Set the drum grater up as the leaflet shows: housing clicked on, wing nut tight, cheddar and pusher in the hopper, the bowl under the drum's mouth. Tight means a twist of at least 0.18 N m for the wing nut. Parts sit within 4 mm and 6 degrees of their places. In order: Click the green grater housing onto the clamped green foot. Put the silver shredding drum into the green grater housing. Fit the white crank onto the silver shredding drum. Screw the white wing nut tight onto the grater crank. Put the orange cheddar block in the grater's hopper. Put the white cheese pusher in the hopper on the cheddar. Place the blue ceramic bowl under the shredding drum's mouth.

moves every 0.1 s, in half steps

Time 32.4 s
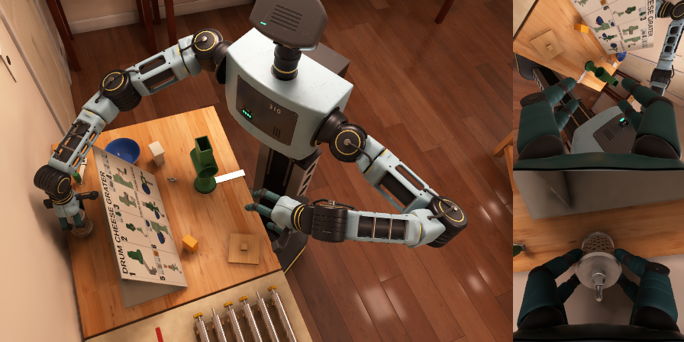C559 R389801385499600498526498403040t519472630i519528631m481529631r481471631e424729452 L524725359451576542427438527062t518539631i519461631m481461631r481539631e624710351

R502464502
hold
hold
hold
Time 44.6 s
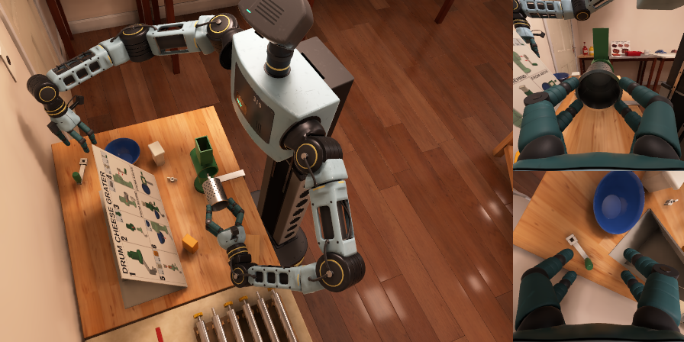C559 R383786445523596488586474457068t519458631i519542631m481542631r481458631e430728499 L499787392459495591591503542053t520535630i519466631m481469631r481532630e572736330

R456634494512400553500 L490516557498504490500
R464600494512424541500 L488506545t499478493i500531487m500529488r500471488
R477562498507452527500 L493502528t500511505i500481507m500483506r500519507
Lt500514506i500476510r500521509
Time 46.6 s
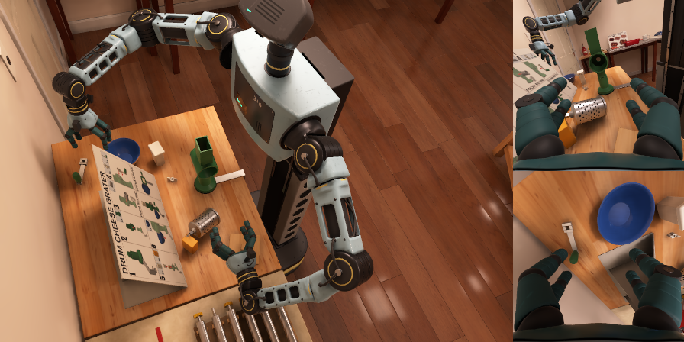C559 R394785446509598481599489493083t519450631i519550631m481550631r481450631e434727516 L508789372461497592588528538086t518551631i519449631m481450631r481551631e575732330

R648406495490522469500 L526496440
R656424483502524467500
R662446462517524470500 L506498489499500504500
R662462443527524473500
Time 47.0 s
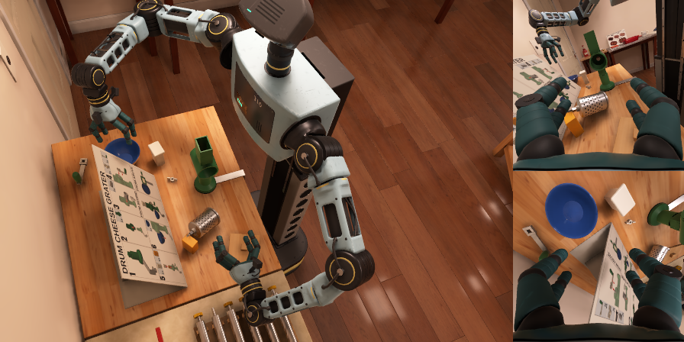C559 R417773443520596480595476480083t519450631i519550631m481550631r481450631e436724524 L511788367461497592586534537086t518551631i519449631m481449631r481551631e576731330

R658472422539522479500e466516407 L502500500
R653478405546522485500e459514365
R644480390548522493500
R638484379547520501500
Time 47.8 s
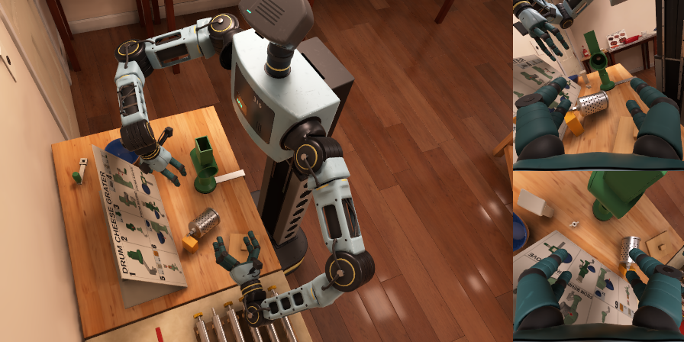C559 R460771409520597513586489451083t519450631i519550631m481550631r481450631e430726479 L511789366461496592586534537086t518551631i519449631m481449631r481551631e576731330

R626576410491522530500
R620596425481522532500
R613612440473520531500
R603616452469518530500e552562450
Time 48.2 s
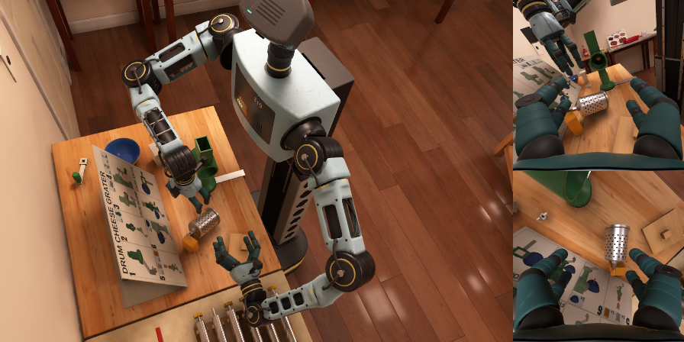C559 R477786397504600505581500441083t519450631i519550631m481550631r481450631e437729463 L511789366461496592586534537086t518551631i519449631m481449631r481551631e576731330

R586602468470514524500
R563578478475510517500
R539550491481506510500
R520526496
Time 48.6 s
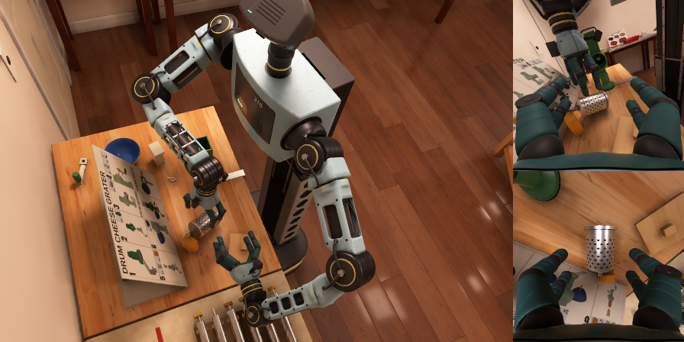C559 R486798392494600494577501437083t519450631i519550631m481550631r481450631e443737458 L511789366461496592586534537086t518551631i519449631m481449631r481551631e576731330

hold
hold
hold
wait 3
R499500504 L499498504
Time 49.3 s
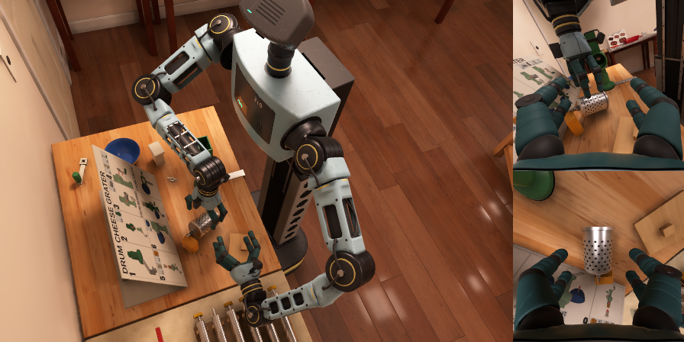C559 R487798392494599492577500437083t519450631i519550631m481550631r481450631e444738458 L511789366461496592586534537086t518551631i519449631m481449631r481551631e576731330

R497500505
hold
R499500504
L501498504
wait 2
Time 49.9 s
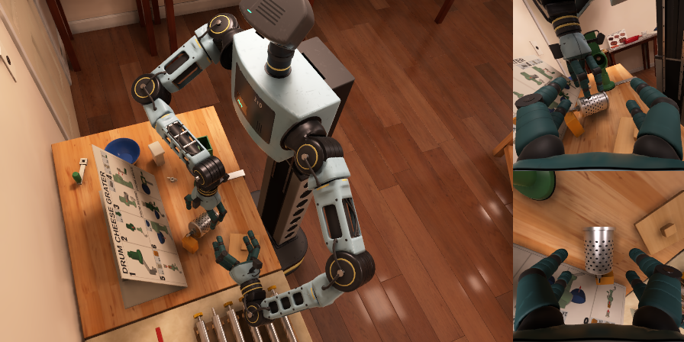C559 R486799392494599492577500437083t519450631i519550631m481550631r481450631e444738458 L511788366461496592586534537086t518551631i519449631m481449631r481551631e576731330

R500508502
R500518502
R500534500
R500546498
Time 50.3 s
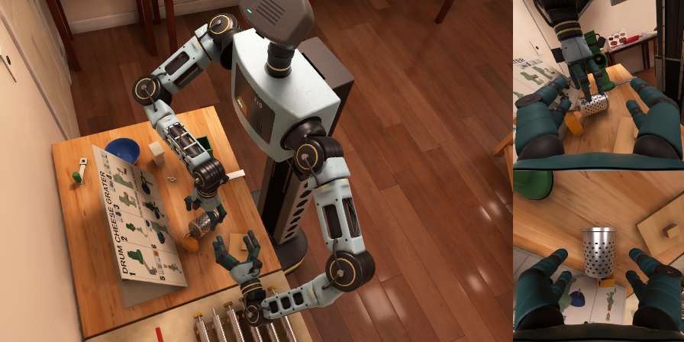C559 R486802392494599492577500437083t519450631i519550631m481550631r481450631e444739458 L511788367461496592586534537086t518551631i519449631m481449631r481551631e576731330

R497556496500500502500
R497558496
R497552496
R498544498
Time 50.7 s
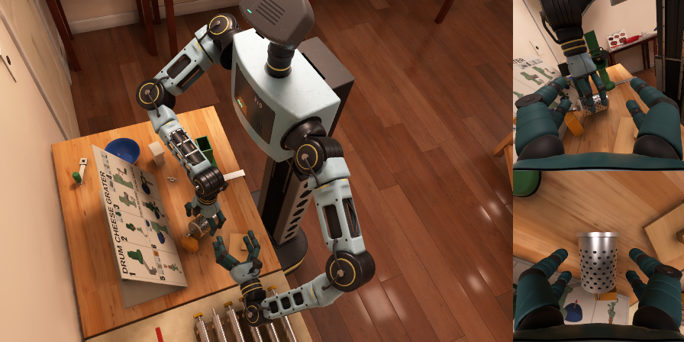C559 R486810391493599492577501437083t519450631i519550631m481550631r481450631e446742458 L511788366461496592586534537086t518551631i519449631m481449631r481551631e576731330

R498532500
R500522500
hold
hold
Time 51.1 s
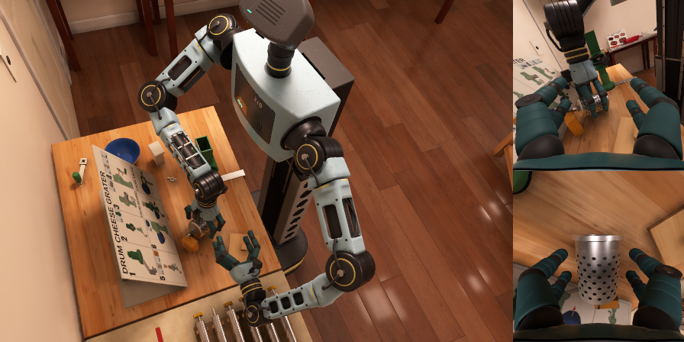C559 R486814391493599492577500437083t519450631i519550631m481550631r481450631e448743458 L511788366461496592586534537086t518551631i519449631m481449631r481551631e576731330

hold
hold
R501500504498502500500t500506500i500493500m500493500r500507500
Rt500512500i500487500m500487500r500513500
R501498504500500500500t500512500i500487500m500487500
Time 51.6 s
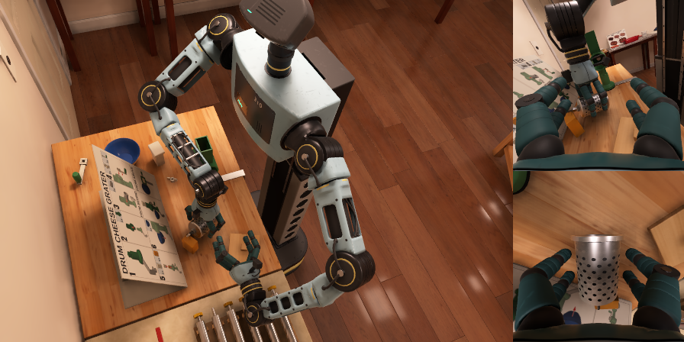C559 R486814391493599492577500436068t519458631i519542631m481543631r481457631e448744458 L511788366461496592586534537086t518551631i519449631m481449631r481551631e576731330

Rt500512500i500487500m500488500r500512500
Rt500501500i500498500m500498500r500502500
R500498502500500500500t500507499i500489499m500489499r500511499
Rt500515497i500476495m500477495r500523495
Rt500524494i500464489m500465489r500536489
R501494504m500466489r500535489
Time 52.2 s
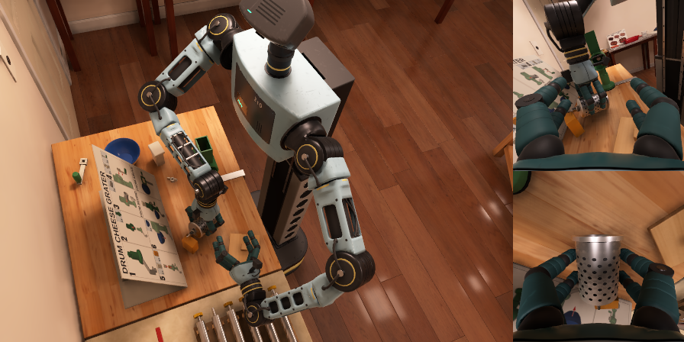C559 R486814391493599492577500436053t519466630i519534631m481534631r481465631e448744458 L511788366461496592586534537086t518551631i519449631m481449631r481551631e576731330

R501486504
R501470504
R498454502i500465489
R498438502
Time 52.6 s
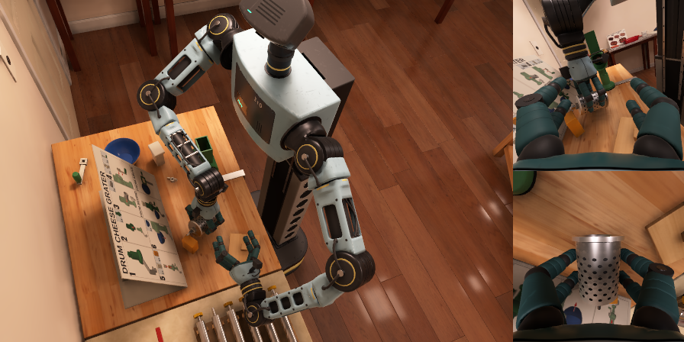C559 R486811391493599492577500436052t519466630i519534631m481534631r481466631e447742458 L511788366461496592586534537086t518551631i519449631m481449631r481551631e576731330

R500430502
R500434502
R500448502
R500466502
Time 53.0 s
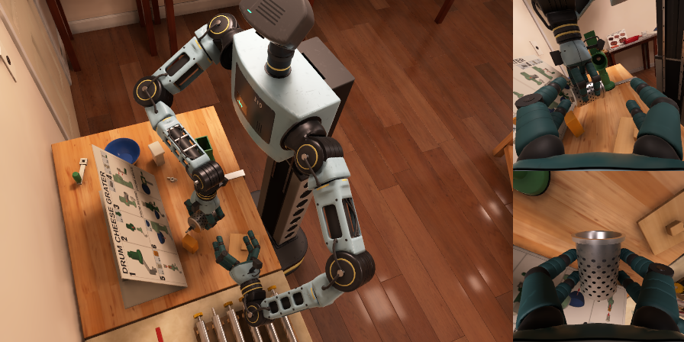C559 R486801391493599492577500436052t519466630i519534631m481534631r481466631e445739458 L511788366461496592586534538086t518551631i519449631m481449631r481551631e576731330

R500482502
hold
hold
hold
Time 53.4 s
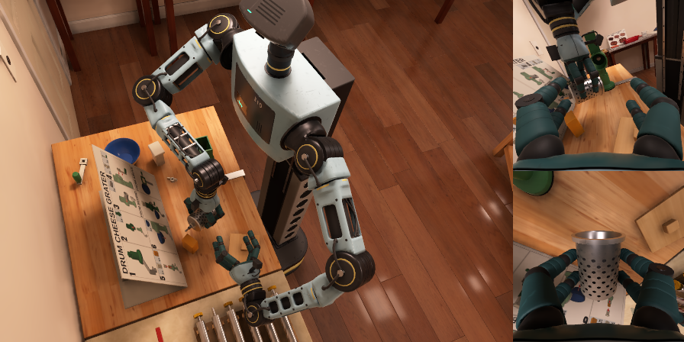C559 R485799391493599492577500436052t519466630i519534631m481534631r481466631e444738457 L511788366461496592586534537086t518551631i519449631m481449631r481551631e576731330

R503496506503514493500
R504494509508532486500e500504502
R507488515516562475500
R510484519524590465500
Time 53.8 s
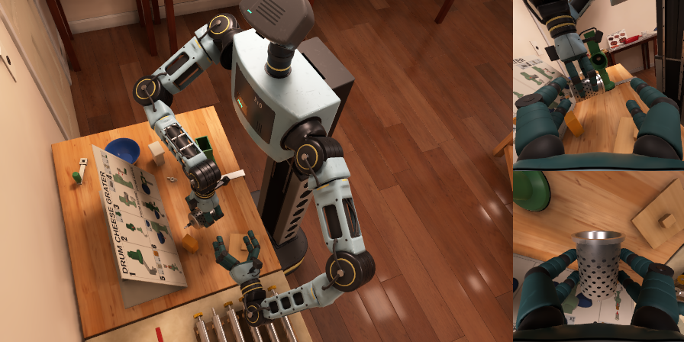C559 R486798392500600497564498423052t519466630i519534631m481534631r481466631e445739458 L511788366461496592586534537086t518551631i519449631m481449631r481551631e576731330

R514482520537612459500
R517482523549624458500
R519480523559628458500
R519480523568628461500
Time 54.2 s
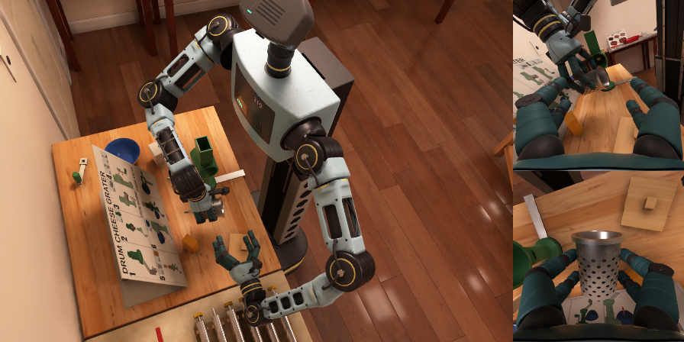C559 R489795394526596514506513401052t519466630i519534631m481534631r481466631e447744459 L511788366461496592586534537086t518551631i519449631m481449631r481551631e576731330

R515480524575626464500e519528505
R513482526581622467500e516526509
R511484528588618468500
R512484530588610469500
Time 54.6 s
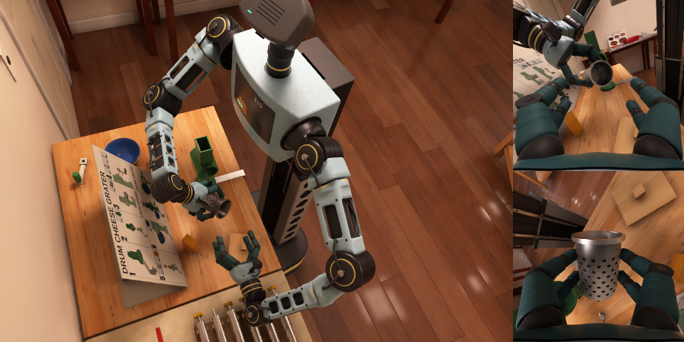C559 R491793397552582524459549423052t519466630i519534631m481534631r481466631e450749461 L511788366461496592586534538086t518551631i519449631m481449631r481551631e576731330

R507486535580594473500
R502488542567574477500
R495490552546548483500
R488494555
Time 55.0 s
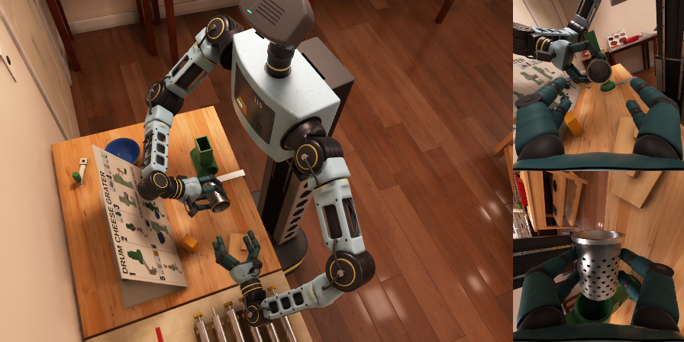C559 R492790404574563524443577473052t519466630i519534631m481534631r481466631e450754467 L511788366461496592586534538086t518551631i519449631m481449631r481551631e576731330

R485496552511512496500
R487498541
hold
R497500515
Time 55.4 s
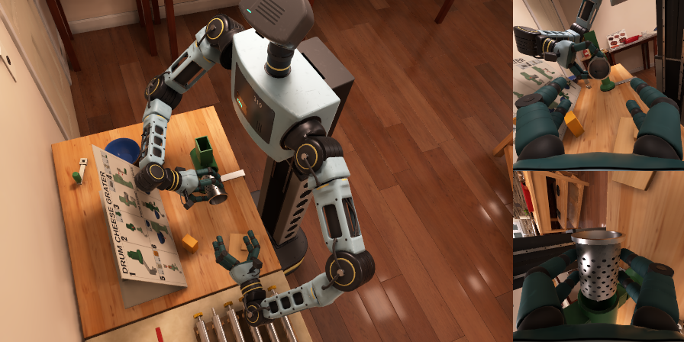C559 R490790409575562523443579477052t519466630i519534631m481534631r481466631e449755474 L511788367461496592586534537086t518551631i519449631m481449631r481551631e576731330

hold
hold
hold
R499498506 L492500524
R498498509 L484500544498500502500
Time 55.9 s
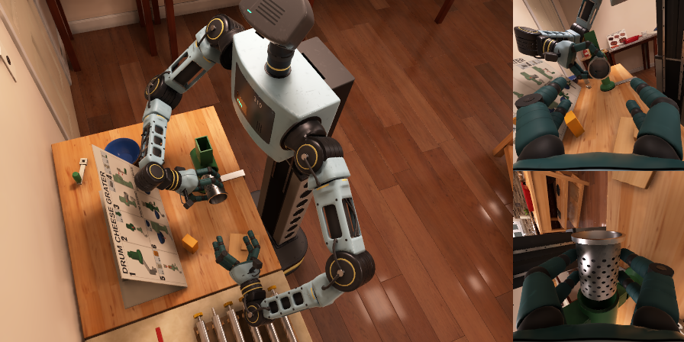C559 R490790410575561523443579477052t519466630i519534631m481534631r481466631e448755474 L510788367461496592586534538086t518551631i519449631m481449631r481551631e576731330

R494498513e491492506 L474500570
R493498516e485488509 L467500587499500504500
R491498520e482484512 L464500600499500504500
R494498521e482486513 L460500605497500505500
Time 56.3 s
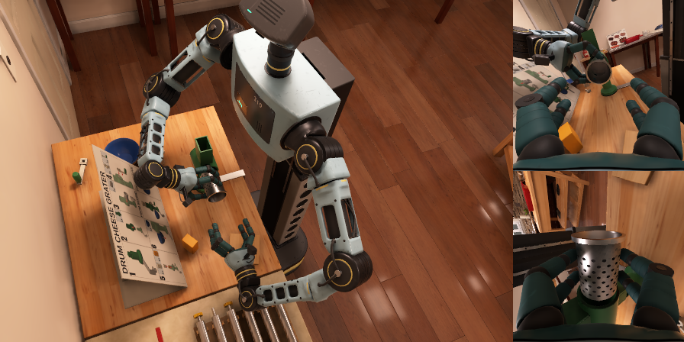C559 R489790411575561523443579477052t519466630i519534631m481534631r481466631e447754476 L506789378462496592586536537086t518551631i519449631m481449631r481551631e575733330

R492496522e484488515 L461500607497498505500
R492498522 L460500605497498505500
R494498521 L465502594
R495498519 L470502579
